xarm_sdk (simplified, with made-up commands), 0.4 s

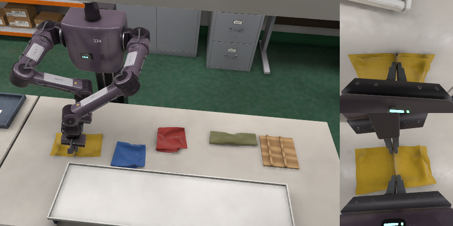R 368 -66 836, 49 -9 -87, 6 -99 14, 4. L 461 -58 831, -15 -15 -98, 6 -99 14, 4. Base. Camera 1401 468 2130, -69 -4 -72, -9 100 3
right.set_servo_cartesian([367.9, -65.8, 835.8, 171.0, -28.8, 8.1])
right.set_gripper_position(27)
left.set_servo_cartesian([461.0, -58.3, 831.3, 171.7, 8.9, 2.2])
left.set_gripper_position(30)
base.move(0.0, 0.0, 0.0)

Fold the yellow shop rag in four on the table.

right.set_servo_cartesian([367.9, -64.1, 871.2, 170.8, -28.5, 8.1])
right.set_gripper_position(0)
left.set_servo_cartesian([461.7, -57.3, 869.8, 171.7, 8.7, 2.3])
left.set_gripper_position(27)
